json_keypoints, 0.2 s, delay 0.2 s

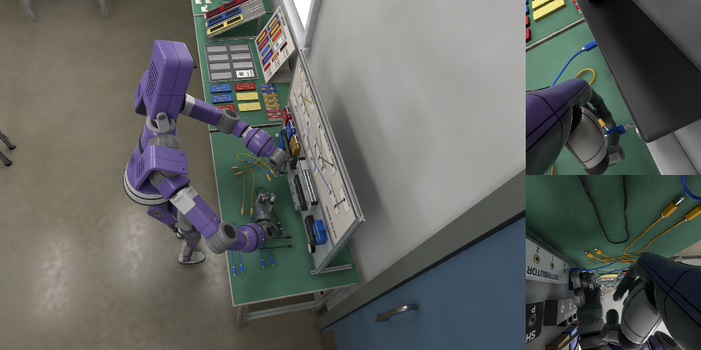R 456 -150 146, 52 76 39, -32 60 -73, 6, tips 18 32 106, 18 62 107, 6 44 74, -10 41 66. L 546 -9 55, 18 -35 -92, 2 -93 36, 0, tips 18 -35 106, 19 -55 108, 7 -45 63, -10 -43 56. Base. Camera 153 -886 1576, 17 50 -85, 98 -19 8
{"right": {"points": [393.7, -241.2, 98.8, 460.7, -158.4, 155.6, 452.3, -142.6, 136.3], "thumb": [17.7, 31.6, 106.2], "index": [17.9, 62.2, 107.3], "middle": [6.1, 43.5, 74.3], "ring": [-10.1, 40.6, 66.0]}, "left": {"points": [524.6, 33.4, 164.6, 546.6, -18.7, 58.2, 546.2, 0.2, 50.8], "thumb": [18.2, -35.1, 106.4], "index": [19.1, -55.2, 108.0], "middle": [6.6, -45.4, 62.6], "ring": [-10.0, -43.0, 55.9]}, "base": [0.0, 0.0, 0.000]}

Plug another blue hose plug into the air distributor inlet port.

{"right": {"points": [393.7, -241.3, 99.0, 460.8, -158.6, 155.9, 452.3, -142.6, 136.4], "thumb": [17.4, 30.9, 106.7], "index": [18.5, 62.8, 107.7], "middle": [6.1, 43.8, 74.9], "ring": [-10.1, 40.8, 66.2]}, "left": {"points": [521.6, 33.8, 165.5, 547.6, -17.7, 59.8, 547.4, 0.9, 52.5], "thumb": [20.3, -44.5, 102.0], "index": [20.6, -45.0, 101.2], "middle": [6.6, -45.5, 62.5], "ring": [-10.0, -43.0, 55.8]}, "base": [-0.1, 0.0, 0.000]}
